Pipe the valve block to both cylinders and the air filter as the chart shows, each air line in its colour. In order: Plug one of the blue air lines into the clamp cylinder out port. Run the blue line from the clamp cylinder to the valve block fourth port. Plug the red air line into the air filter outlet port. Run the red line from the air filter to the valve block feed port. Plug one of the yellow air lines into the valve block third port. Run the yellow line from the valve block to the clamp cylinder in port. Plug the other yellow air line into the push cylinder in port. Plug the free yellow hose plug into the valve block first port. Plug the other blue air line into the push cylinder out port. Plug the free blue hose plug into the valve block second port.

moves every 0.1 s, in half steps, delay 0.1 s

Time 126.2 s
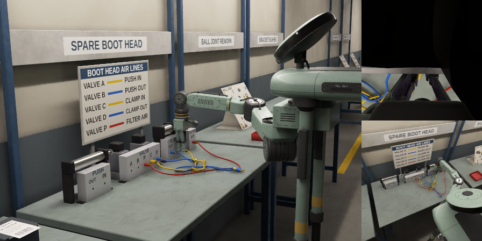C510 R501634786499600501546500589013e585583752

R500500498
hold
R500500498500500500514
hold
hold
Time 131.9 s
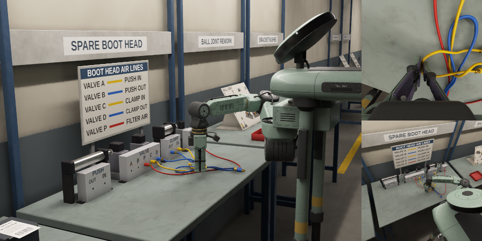C510 R519635703500600500493500600004e596575750

R503488472500490500500
R502492484
hold
R500500500498500500500
hold
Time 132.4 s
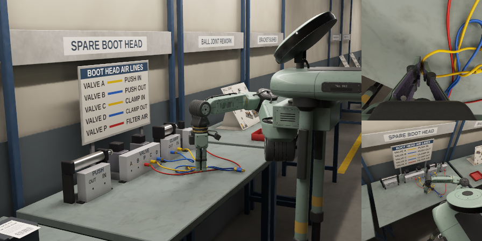C510 R520634699500600500489500599004e595573749

hold
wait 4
R501498494
R501498490e494504501
R501498488e492510503
R501496488e492508503
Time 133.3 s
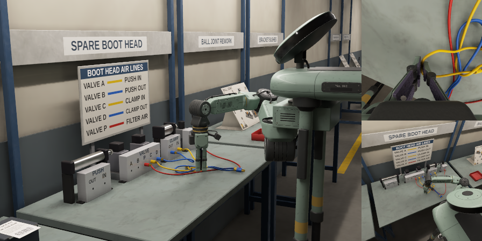C510 R520633697500600500489500599004e594574749

R503496488e492508503
R503498490e492508503
R501498490e490508503
R501496488e490506501
R501496488e490504501
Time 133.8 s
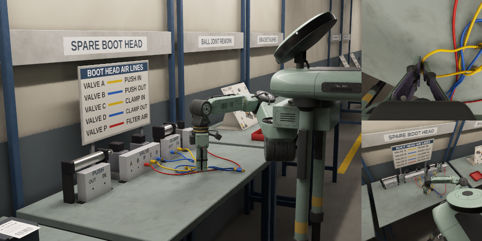C510 R520632694500600500489500599004e592576750

R501496490
R501498490
R501498490
R501496490
R501496488
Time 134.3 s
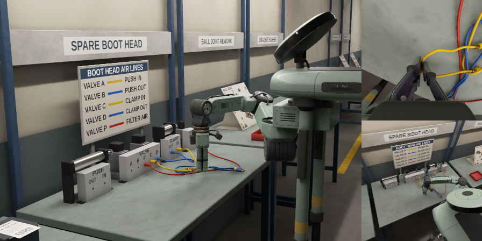C510 R521632692500600500489500599004e590576750

R501498488
R501498488
R501496488
R501496488
R501496490
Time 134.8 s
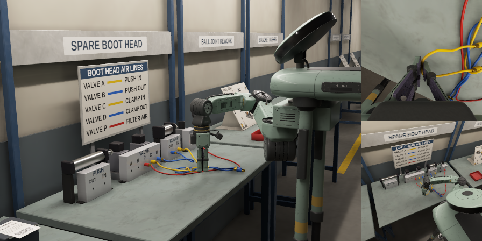C510 R521631689500600500489500599004e588575749

R501496488
R501496488
R501498488
R501498490
R501496490
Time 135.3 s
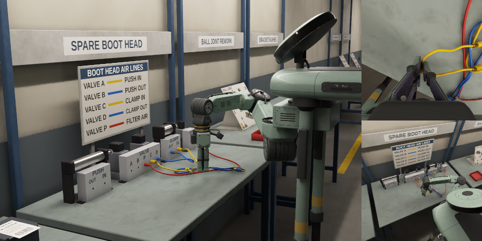C510 R521630685500600500489500599004e586573749

R501496488
R501496488
R501496488
R501496488
R501498488e488504499
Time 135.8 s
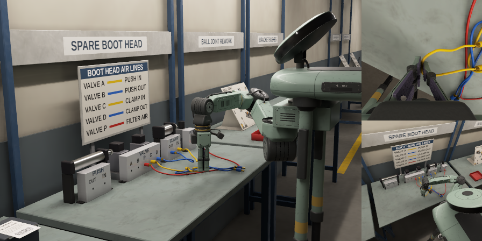C510 R522629683500600500489500599004e584572748

R501498490e488508501
R501496490e488508501
R501496490e488506501
R501498490e486508500
R501498488e486506500
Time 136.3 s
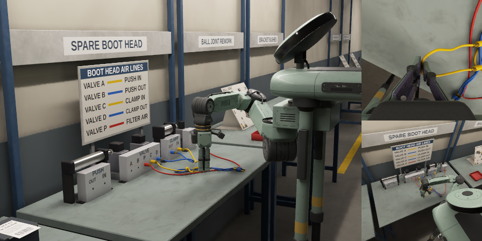C510 R522628680500600500489500599004e580574748

R501496488e488502499
R501496488
R501496490
R501498490
R503498488
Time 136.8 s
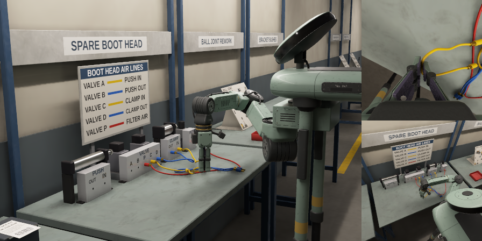C510 R522627677500600500489500599004e578574748

R503496488
R501496490
R501498490
R501498488
R501498492
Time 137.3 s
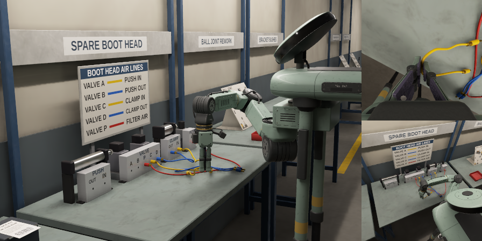C510 R523626674500600500489500599004e576572746

R500498496
hold
hold
R496500498500498500500
R482502480500482500500
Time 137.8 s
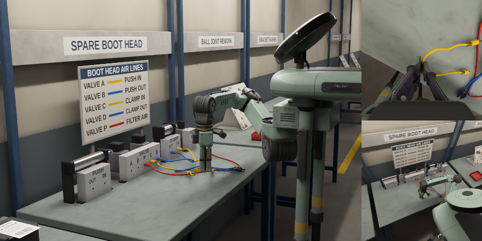C510 R523626673500600500489501599004e575572746

R467504460500464500500
R454504444502454500500
R449504435500446502500e406502460
R446504433500444502500
R447506435500444502500
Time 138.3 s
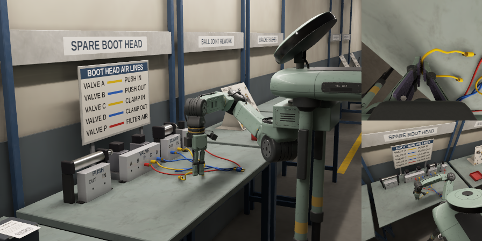C510 R512627660501600500452500588004e552573738

R452514434500444502500
R458522434500446502500e425520451
R475538441498456502500e443522459
R490552450498466500500
R502550468500478502500
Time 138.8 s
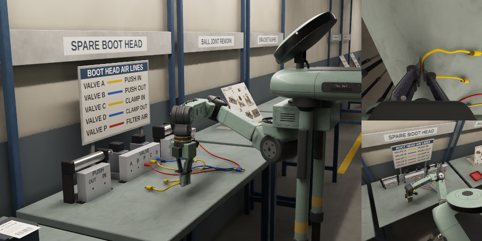C510 R502634643500600500418500557004e533579726

R506536481500488502525
R505518493
R502506496498498500500
hold
hold
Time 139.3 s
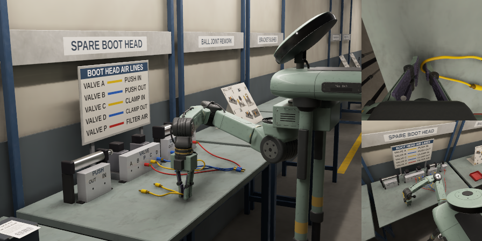C510 R502640639500600500413500549022e531582725

hold
hold
hold
R500472500
R498440500e508470497
